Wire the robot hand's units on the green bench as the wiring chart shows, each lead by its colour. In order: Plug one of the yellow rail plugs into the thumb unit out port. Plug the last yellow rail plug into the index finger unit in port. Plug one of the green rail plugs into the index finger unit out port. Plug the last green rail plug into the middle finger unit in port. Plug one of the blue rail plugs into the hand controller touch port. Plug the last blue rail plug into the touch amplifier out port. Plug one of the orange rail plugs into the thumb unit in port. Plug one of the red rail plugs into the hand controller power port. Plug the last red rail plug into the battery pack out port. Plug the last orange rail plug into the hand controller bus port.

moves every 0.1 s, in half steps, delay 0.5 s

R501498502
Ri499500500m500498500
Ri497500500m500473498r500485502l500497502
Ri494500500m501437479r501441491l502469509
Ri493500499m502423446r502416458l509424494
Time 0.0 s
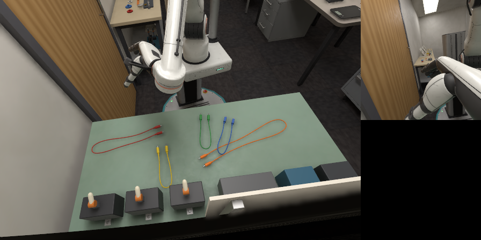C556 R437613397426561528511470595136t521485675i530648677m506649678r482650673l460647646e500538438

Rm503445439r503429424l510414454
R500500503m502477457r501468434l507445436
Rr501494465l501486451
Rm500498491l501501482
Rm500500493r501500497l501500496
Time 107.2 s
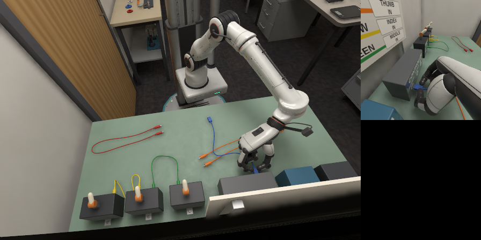C556 R559679304505583444400501493002t523549655i525581658m509564589r486561579l468560572e536598431

R505500491
hold
R502500493
R504500492
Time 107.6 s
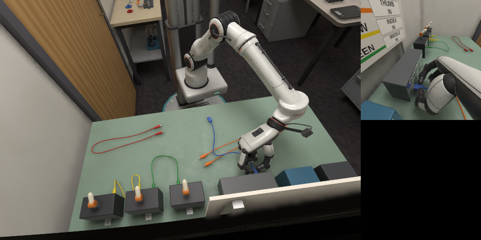C556 R558679304505583444400501493000t521551654i532581658m509564589r486561579l468560572e536598431

hold
hold
R502498493
R502496493
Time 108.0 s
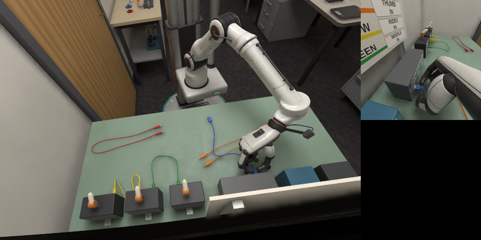C556 R559679303504583444400501494001t520551655i526582659m509564589r486561579l468560572e536599430

R502492493
R504488492
R505486491
R504488489
R504492489
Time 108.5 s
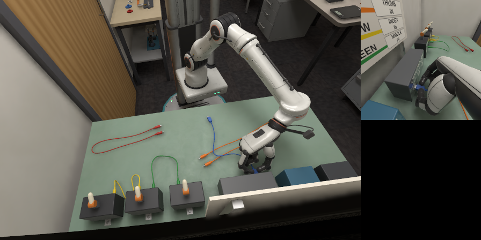C556 R559679303504583444400501494001t521551655i526582659m509564589r486561579l468560572e536599430

R502496490
R502498490
R502498490
hold
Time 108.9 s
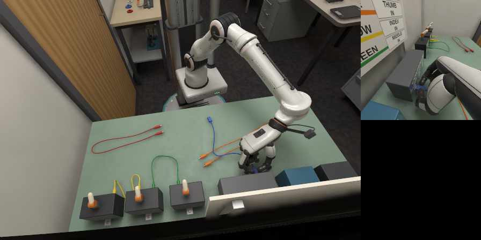C556 R559678302504583444400501494001t521551655i525582659m509564589r486561579l468560572e536599430

hold
hold
hold
R500500500
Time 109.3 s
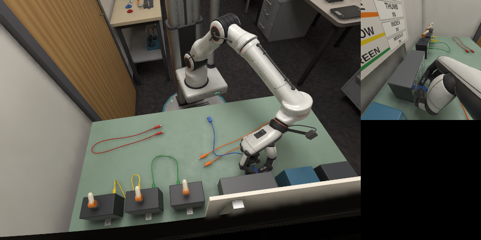C556 R559677301504583444400501493001t521551655i526582659m509564589r486561579l468560572e537600429

R498500504
hold
hold
Rt502517491i503481488
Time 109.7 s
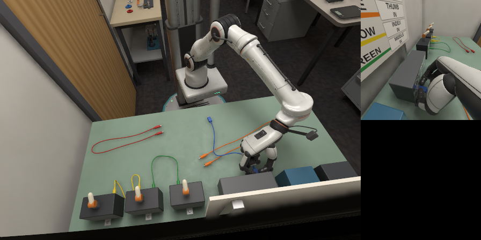C556 R559677300504583444400501493001t522551655i526582659m509564589r486561579l468560572e537600429

Rt502514493i503483490
Rt501513493i503484491
Rt501510495i502488493
Rt500504498i501496498
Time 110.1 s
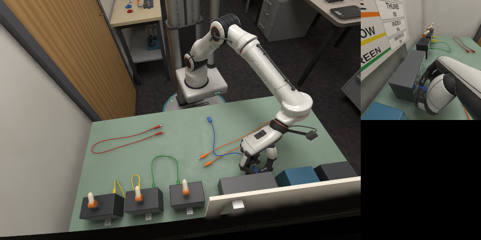C556 R559677300505583444400501493001t523550655i526582659m509564589r486561579l468560572e537600429

Rt500499500i500501500
Ri500502500
Rt500497500i499503500
Rt500496500i499505500m500499503r500499502l500499502
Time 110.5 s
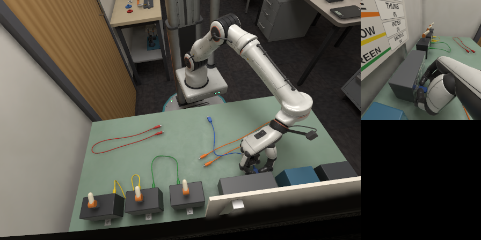C556 R559678300505583444400501493002t523550655i525581659m509564589r486561579l468560572e537600429

Rt501493500i499507499m500499508r501495505l502496504
Rt502496499i500505498m500499508r500499507l501498505
Rm500500509r500496507l501498508
Rt501500500m500499508r500499509
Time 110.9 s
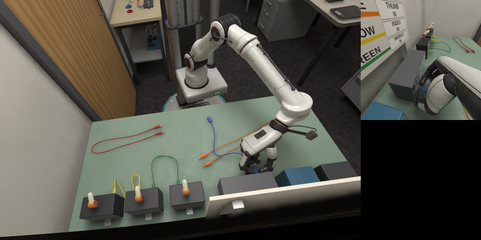C556 R559678301505583444400501493004t523549655i525583659m509564589r486561579l468560572e537600429

R497498505m500499507l500500504
R495498525r500501505l501500502
R493498545m500500502l501500502
R495496535
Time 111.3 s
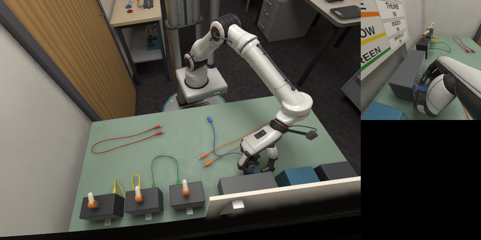C556 R559678301505583444400501493012t524543654i525590657m509563598r486558586l469557578e537600429

Rl500499502
R498500501
hold
hold
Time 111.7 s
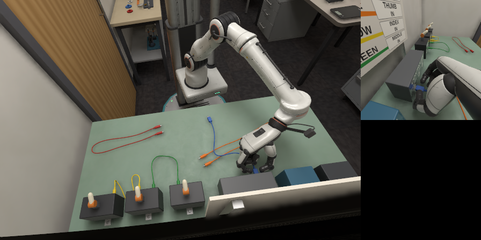C556 R559678305505582444400501493011t524543655i525590657m509562604r486557593l470556582e535597433

R498506501
R497514503500498500500l501500500
R497518503
R497514503
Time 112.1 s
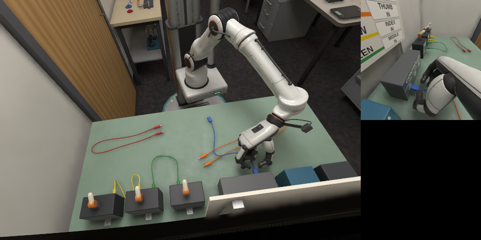C556 R558678307505583444400501493011t524544655i525590657m509562605r486557593l469555584e535596434

R498508504
hold
hold
Rt500503500i500497500
Rt500505500i500495500
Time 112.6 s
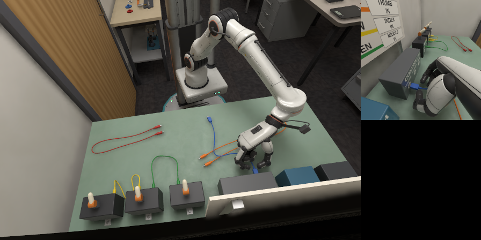C556 R558681307505583444400501492011t524544655i525590657m509562605r486557593l470555584e535596433

Ri500495500
Rt500503500i501495500
Rt500502500i501495500
Rt500502500i501495500
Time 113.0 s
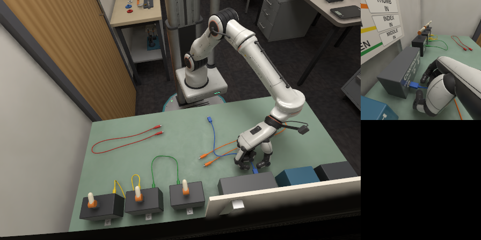C556 R558681307505583444400501492010t524544655i525590657m509562605r486557593l470555584e535596433

Rt500503500i500495500
Rt500504500i500495500
Rt500504500i500494500
Rt501504497i501495497
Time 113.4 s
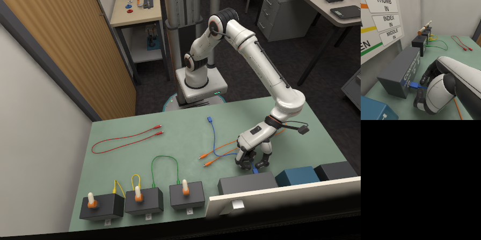C556 R558681307505583444400501492002t524549655i526583657m509562605r486557593l470555584e535596433

Rt502512494i503488493m500500497r500500497l500501497
Rt503519490i504482489m500499495r500500496l501500496
Rt503521489i504480488r500500496l501501496
Rm500500495r500500496l501501496
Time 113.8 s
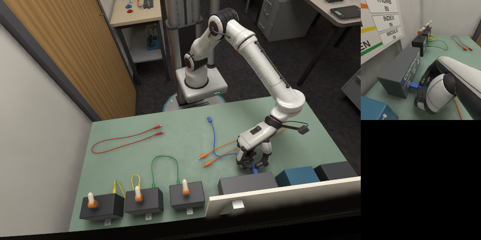C556 R558681308505583444400501492000t524551656i526579658m509562605r486557593l470555584e535596433

Rm500500495r500500496
Rr500501496l500501497
Rm500500496r500501496l500501497
Rm500500496r499501496l500501497
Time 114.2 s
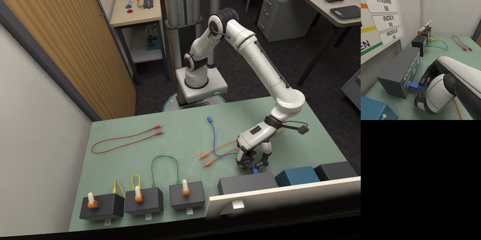C556 R558681308505583444400501492000t524550656i526579658m509561600r486557590l470556581e535596433

hold
R497498500m500501496r499501497l500501497
hold
hold
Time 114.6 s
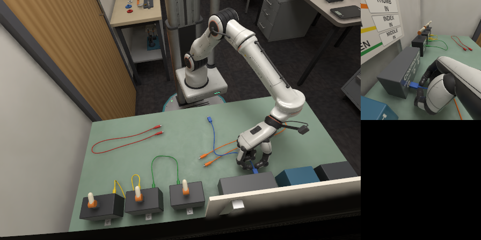C556 R558681308505583444400501492000t524550656i526579658m510562595r486558585l470558576e535596433

R497498500m500502499r500502498
hold
hold
hold
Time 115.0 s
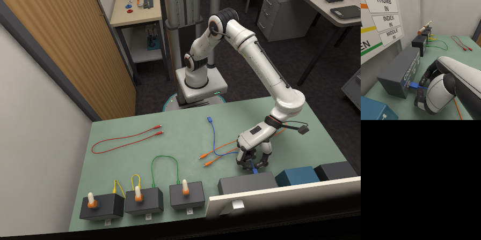C556 R558681308505583444400501492000t524551656i526579658m510563590r486559581l469559573e535596433

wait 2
R500496500
hold
R500496497
R500496497
R502494496500498500500
R502494493
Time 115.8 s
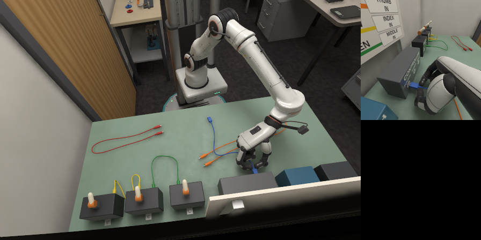C556 R558681307505583444400501492000t524551656i526579658m510564589r486560580l469559572e535596433

R502494490
R504494489
R504494489
R504494486
hold
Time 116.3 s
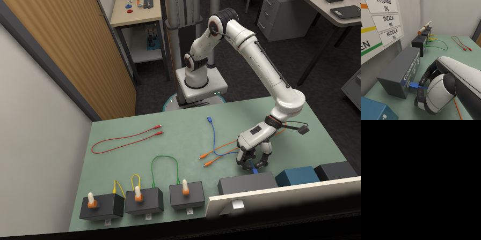C556 R558681307505583444400501492000t524551656i526580658m510564589r486560580l469559572e535596433

R503494485
R504494483
hold
R501496489
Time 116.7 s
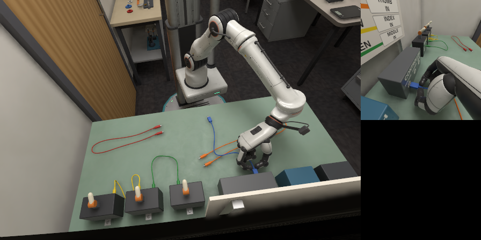C556 R558681307505583444400501492000t523551655i526580658m510564589r486560580l469559572e535597433

hold
hold
R499496493
R499496496
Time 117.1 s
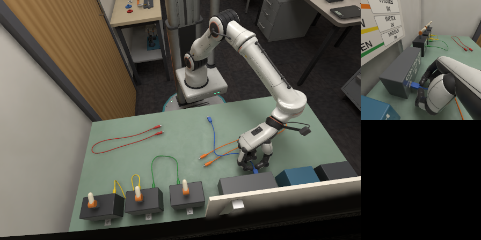C556 R559681306505583444400501492000t522551655i526580658m510564589r486560580l469559572e536597432

R497498500
R497498503
hold
R498498501
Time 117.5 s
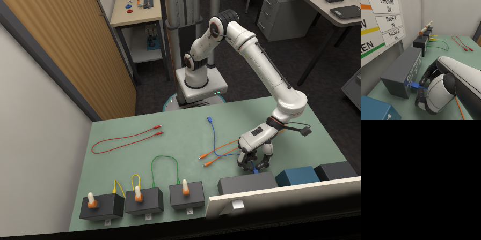C556 R559681306505583444400501492000t522551655i526580658m510564589r486560580l469559572e535597432

hold
hold
hold
hold
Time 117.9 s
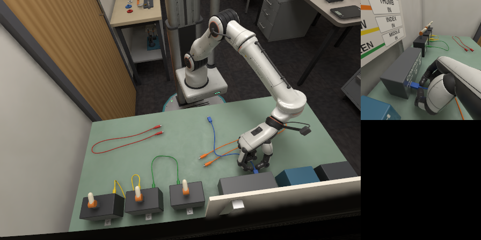C556 R559681306505583444400501491000t523551656i526580658m510564589r486560580l469559572e535597433

hold
hold
hold
hold
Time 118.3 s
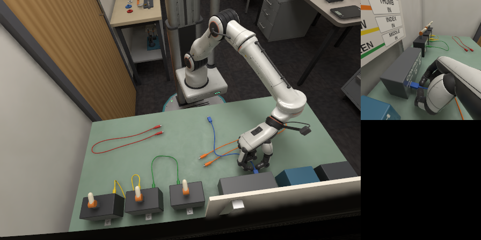C556 R559681306505583444400501491000t523551656i526579658m510564589r486560580l469559572e535597433

hold
hold
hold
hold
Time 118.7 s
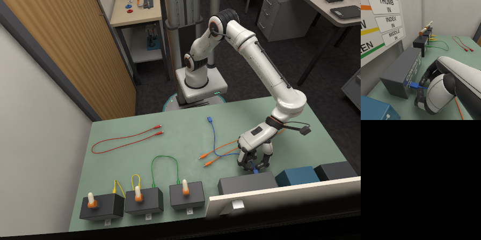C556 R559681306505583444400501491000t524551656i526579658m510564589r486560580l469559572e535597433

hold
hold
hold
hold
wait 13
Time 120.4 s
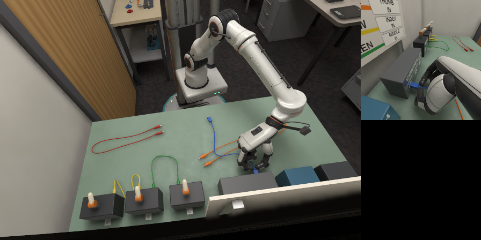C556 R559681306505583444400501491000t524552655i526579658m510564589r486560580l469559572e535597433

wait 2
Rt502516492i503485491m500499501r500501501l500500501
Rt501508496i501494495m499498506r500499502l501498503
Rt500498499i499505499m499498512r500498507l501498506
Rt500495500i499509499m499502511r500497512l501497510
Rt500494501i499509500m500500510
Ri499506500m500499505r500499506l500499505
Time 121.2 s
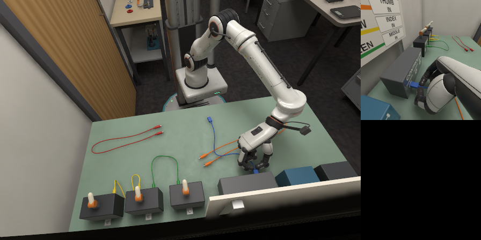C556 R559681306506583444400501491000t524553655i526577657m510564589r486560580l469559573e535597433

Rt500499500i500501500m500498504r500500503l500500502
Ri500499500
Rr500500501l501500501
hold
